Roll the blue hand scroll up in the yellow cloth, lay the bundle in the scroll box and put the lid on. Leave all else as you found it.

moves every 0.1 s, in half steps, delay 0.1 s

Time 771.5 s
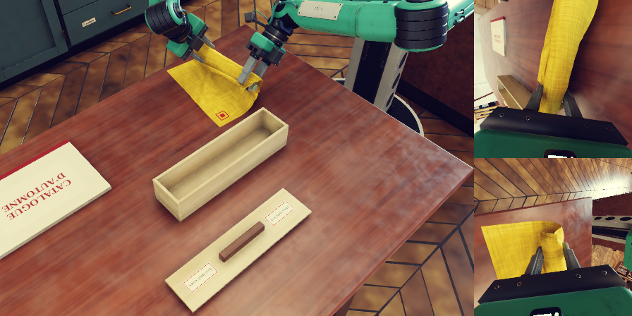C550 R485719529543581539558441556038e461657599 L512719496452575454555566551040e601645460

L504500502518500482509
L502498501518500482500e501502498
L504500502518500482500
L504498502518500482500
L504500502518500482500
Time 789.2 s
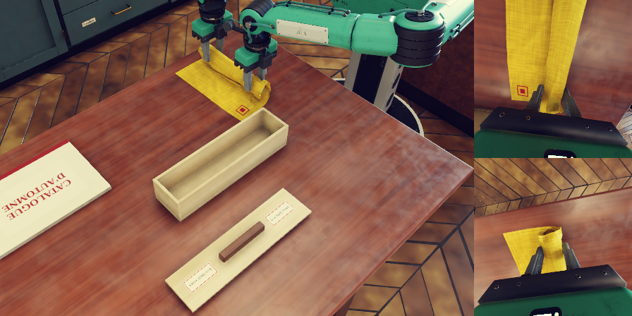C550 R489725533503600503573496568039e461655618 L518725501503600502573496568039e599655459

R501498498518500483500 L501498498516500483500
R501498498518500483500 L500498500516500483500
R500496500516500483500 L500498500518500483500
R500496500516500483500 L498498499518500483500
R501498498517500481500 L501498498517500481500
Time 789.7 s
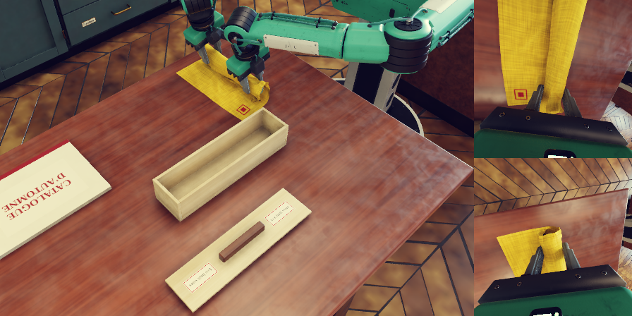C550 R489725532519596518570473566039e460656611 L518724501519596519571473566039e595661463

R499500497517500481500 L501500498517500481500
R499502497518500483500 L499502497516500483500
R499504497517500485500 L499504497515500485500
R499506497514498486500 L501506498512500486500
R501504498512500487500 L501506498512500487500
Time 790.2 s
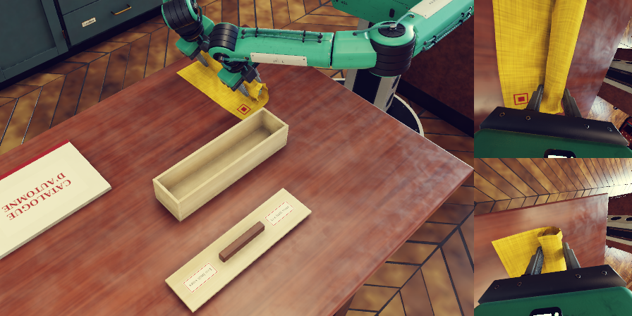C550 R488726531535587533564452560039e460658603 L517726500535588533564452560039e589668469

R500504500509500489500 L500504500511500489500
R500502500508500492500 L502502501508500492500
L503500499
L503498499501500498500
R502498501500500500500 Le494496508
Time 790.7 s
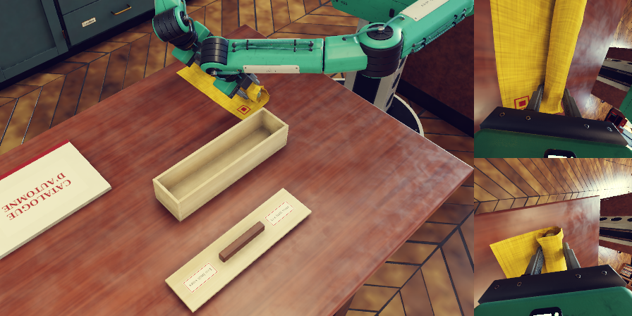C550 R487727531541582539560443556039e460659600 L517727500542582539560443556039e586671472

hold
hold
hold
R502496501500500500509
R501492498500500500521
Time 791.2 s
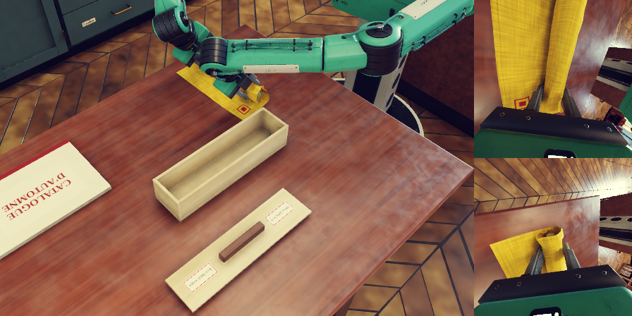C550 R487727531542582539559443556048e460659600 L517727500542582539560443556039e586670472

R499490497
R497496497500500500516
R495490496498500504500e501490492
R497494497494500508500
R501492498488500514500
